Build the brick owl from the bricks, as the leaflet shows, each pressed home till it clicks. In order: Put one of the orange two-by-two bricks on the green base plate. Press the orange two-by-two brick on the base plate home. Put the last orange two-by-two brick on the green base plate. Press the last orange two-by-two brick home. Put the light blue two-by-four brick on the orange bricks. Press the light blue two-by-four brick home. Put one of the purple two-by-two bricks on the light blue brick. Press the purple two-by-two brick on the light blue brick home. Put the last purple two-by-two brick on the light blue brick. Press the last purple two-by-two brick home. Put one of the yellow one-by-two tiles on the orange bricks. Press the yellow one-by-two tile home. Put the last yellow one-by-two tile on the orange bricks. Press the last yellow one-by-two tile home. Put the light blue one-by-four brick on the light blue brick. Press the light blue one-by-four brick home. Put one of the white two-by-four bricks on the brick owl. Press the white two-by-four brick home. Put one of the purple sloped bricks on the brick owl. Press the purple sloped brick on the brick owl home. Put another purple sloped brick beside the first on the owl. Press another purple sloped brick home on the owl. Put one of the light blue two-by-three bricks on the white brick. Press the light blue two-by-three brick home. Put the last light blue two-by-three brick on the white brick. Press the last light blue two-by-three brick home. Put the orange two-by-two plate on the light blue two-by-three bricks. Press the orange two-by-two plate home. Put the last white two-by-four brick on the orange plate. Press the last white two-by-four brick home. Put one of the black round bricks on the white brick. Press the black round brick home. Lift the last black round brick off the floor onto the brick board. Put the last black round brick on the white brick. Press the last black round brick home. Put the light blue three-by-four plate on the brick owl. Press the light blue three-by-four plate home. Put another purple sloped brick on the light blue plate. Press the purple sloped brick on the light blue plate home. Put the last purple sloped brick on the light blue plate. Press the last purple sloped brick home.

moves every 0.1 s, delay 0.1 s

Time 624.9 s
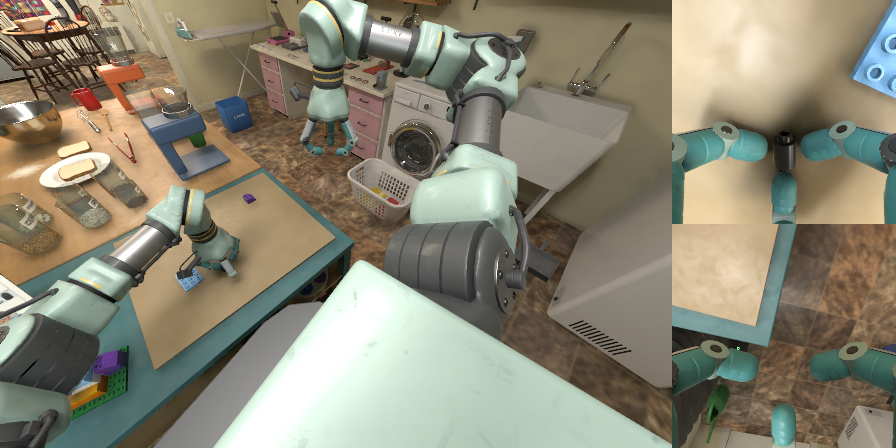C550 R495577375500600499588500547040t500472633i524514633m475514633e563531360 L424639329500600500402500479027t500522633i518489633m482490633e411574259 E446550

L499476495500501500500
L497470491500503500500
L494464482500507500500
L490459472500512500500
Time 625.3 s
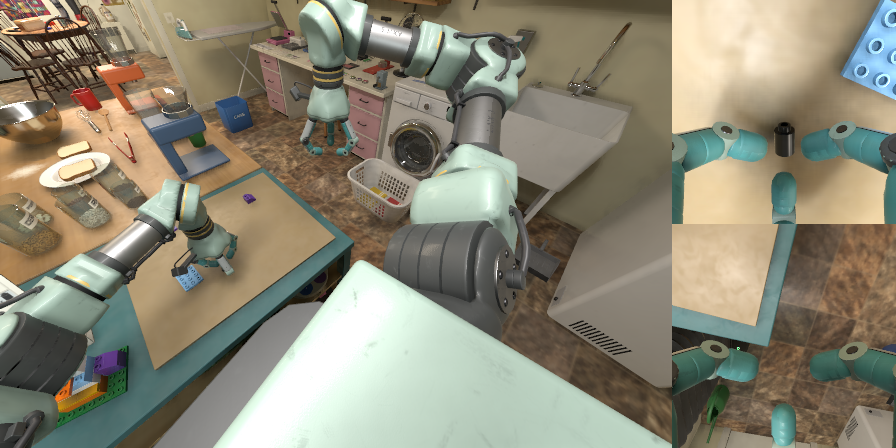C550 R495577375500600499588500547040t500472633i524514633m475514633e563531360 L423632327499600500402499481027t500522633i518489633m482490633e407569258 E446550

L487454461500517499500
L485450455500520499500
L484448451500522499500
L482449450500523500500
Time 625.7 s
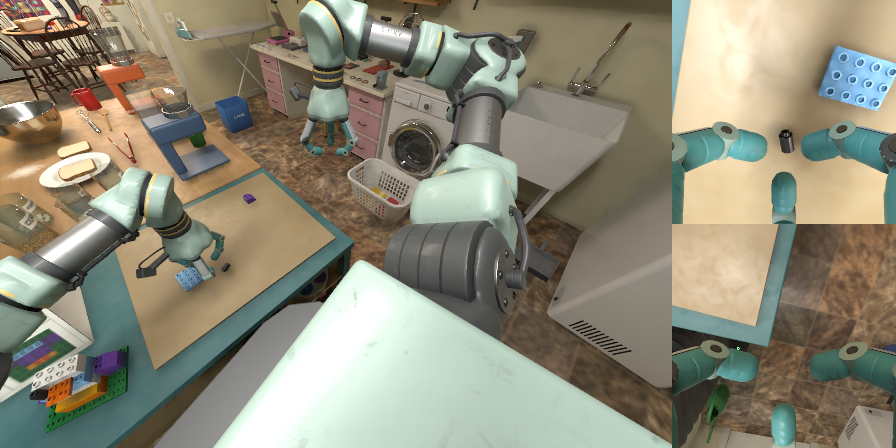C550 R495577375500600499588500547040t500472633i524514633m475514633e563531360 L419618316500600500400500498027t500522633i518489633m482490633e395559248 E446550

L481457450499523500500
L480466450499524500500
L480475450499524500500
L479480449499524500500
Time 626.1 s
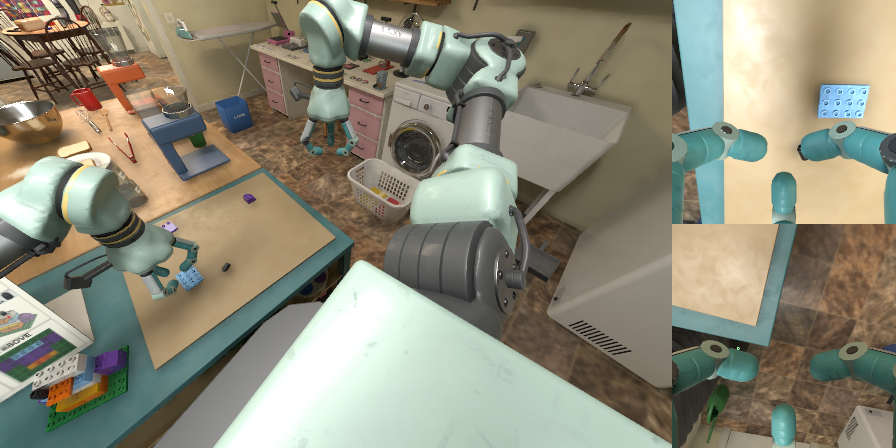C550 R496575377500600499588500547040t500472633i524514633m475514633e564530361 L414603303500600500403500524027t500522633i518489633m482490633e385548236 E446550

L478481449499524500500
L478481449500524500500
L478481449500525499500
L479481448500525499500
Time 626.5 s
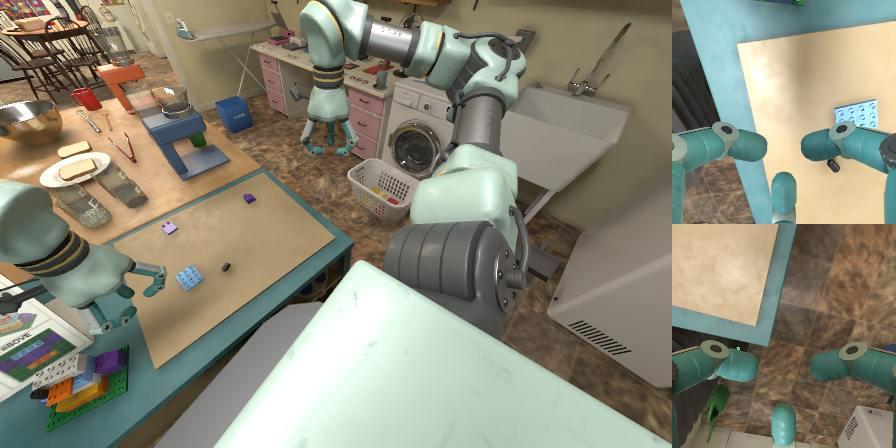C550 R496575377500600499588500547040t500472633i524514633m475514633e564530361 L407597288499600500413499549027t500522633i518489633m482490633e378542221 E446550

L479482448499525500500e488486450
L479482449499524500500
L479483449499524500500
L479482450500524500500
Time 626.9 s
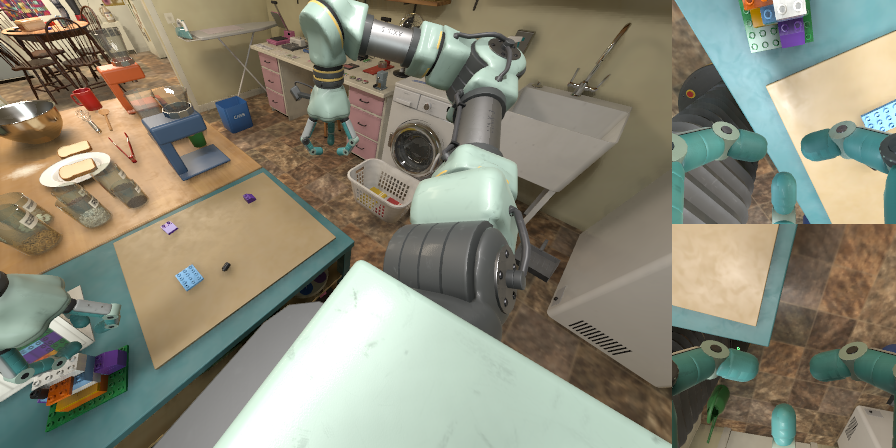C550 R496574377500600499588500547040t500472633i524514633m475514633e564530361 L400592272500600500429500570027t500522633i518489633m482490633e375537204 E446550

L479482449500524500500
L479482449500525500500
L479482449499525500500
L479482449499525500500
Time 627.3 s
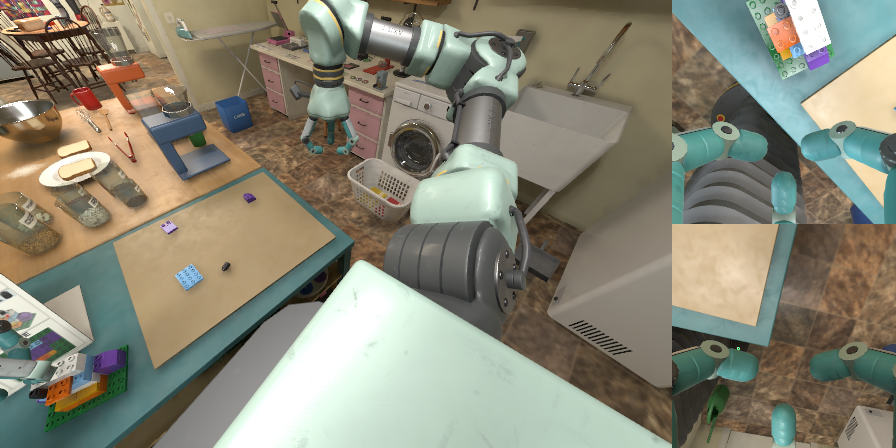C550 R496574377500600499588500547040t500472633i524514633m475514633e564529361 L394586257500600501450499586027t500522633i518489633m482490633e375532187 E446550

L479484449500524500500
L479488447500524500500
L479492445500524500500
L479495444500525500500
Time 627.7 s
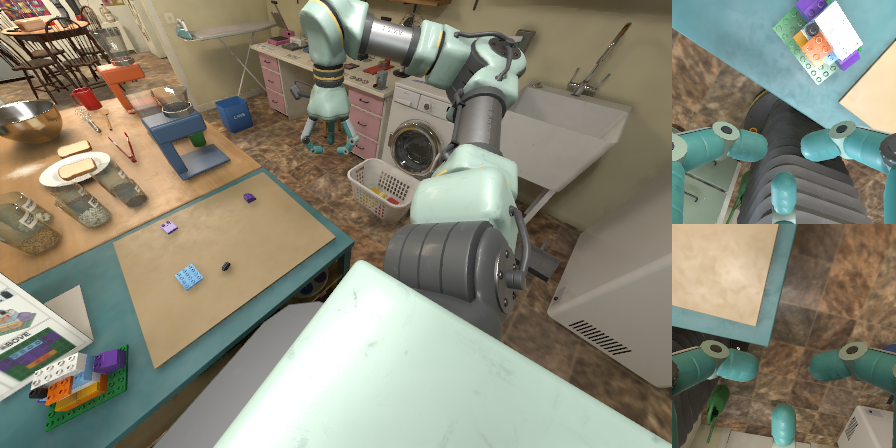C550 R496574377500600499588500547040t500472633i524514633m475514633e564529362 L387582241500600500474500597027t500522633i518489633m482490633e378530169 E446550

L479497443500525500500
L479498443499525500500
L479498443499525500500
L479497443499524500500
